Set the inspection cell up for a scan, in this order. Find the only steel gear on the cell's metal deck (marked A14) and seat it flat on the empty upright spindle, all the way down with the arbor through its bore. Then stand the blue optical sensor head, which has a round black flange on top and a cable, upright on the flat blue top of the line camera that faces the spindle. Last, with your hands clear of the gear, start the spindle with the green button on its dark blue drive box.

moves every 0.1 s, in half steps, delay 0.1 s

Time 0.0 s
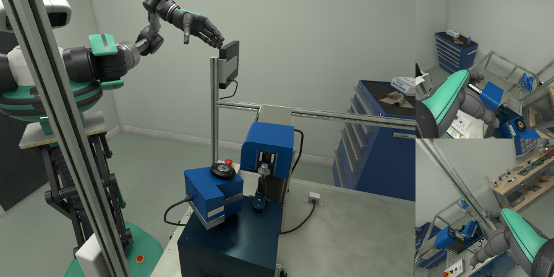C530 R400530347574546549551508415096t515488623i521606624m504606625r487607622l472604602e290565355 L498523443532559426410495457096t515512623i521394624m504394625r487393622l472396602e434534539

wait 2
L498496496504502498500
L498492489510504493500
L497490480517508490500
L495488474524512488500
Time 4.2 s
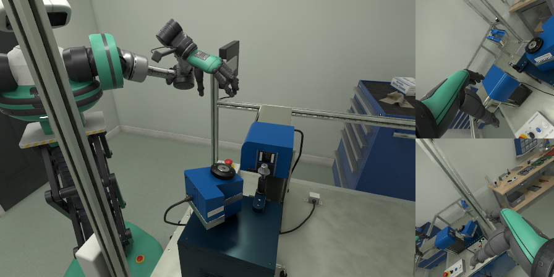C530 R400530347574546549551508415096t515488623i521606624m504606625r487607622l472604602e290565355 L506562424530594513419518556096t515512623i521394624m504394625r487393622l472396602e473567502

L484600491502500504500
L484600491
L486602489500500503500
L484600488500500503500e475516521
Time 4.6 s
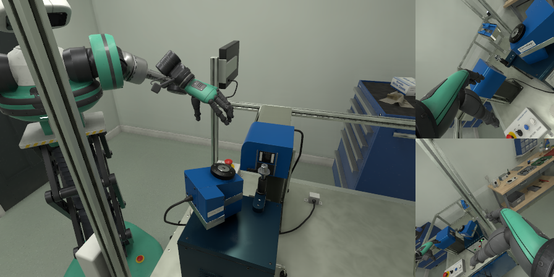C530 R400530347574546549551508415096t515488623i521606624m504606625r487607622l472604602e290565355 L503584422528595514419516556096t515512623i521394624m504394625r487393622l472396602e466575507

L484600491502500504500e480508520
L484600491e484508515
L484600491500500503500e486508509
L484600488500500503500e490510503
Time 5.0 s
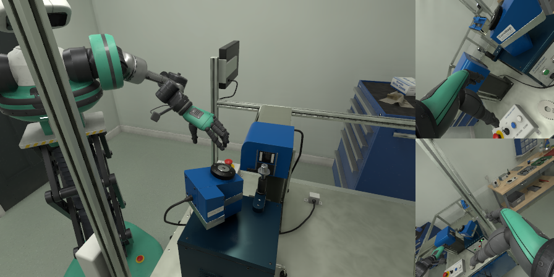C530 R400530347574546549551508415096t515488623i521606624m504606625r487607622l472604602e290565355 L499607420526595515418513556096t515512623i521394624m504394625r487393622l472396602e462578511

L484600488500500503500e496508499
L484602491500500503500
L484600491499500504500
L486600489499500504500
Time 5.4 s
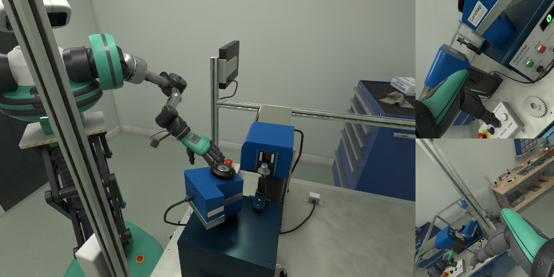C530 R400530347574546549551508415096t515488623i521606624m504606625r487607622l472604602e290565355 L496629418524596516418511556096t515512623i521394624m504394625r487393622l472396602e460580510

L484600488500500503500
L484600491500500503500
L486600492500500503500e481536479
L489600492500500503500
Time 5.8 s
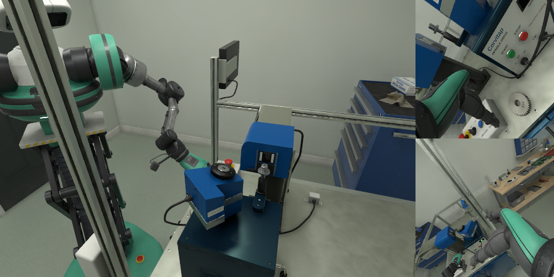C530 R400530347574546549551508415096t515488623i521606624m504606625r487607622l472604602e290565355 L492651416521596517418508556096t515512623i521394624m504394625r487393622l472396602e457588506

L492594494
L495582496
L497564498
L497538500
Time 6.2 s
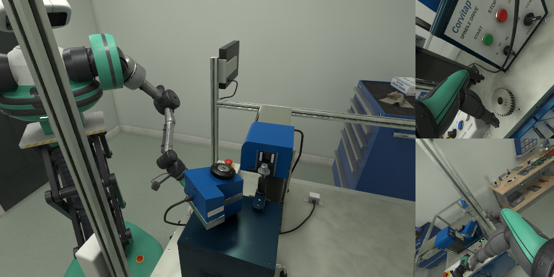C530 R400530347574546549551508415096t515488623i521606624m504606625r487607622l472604602e290565355 L491670415520596518418507556096t515512623i521394624m504394625r487393622l472396602e452596501

L500514500
hold
L502500501
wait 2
L500516500
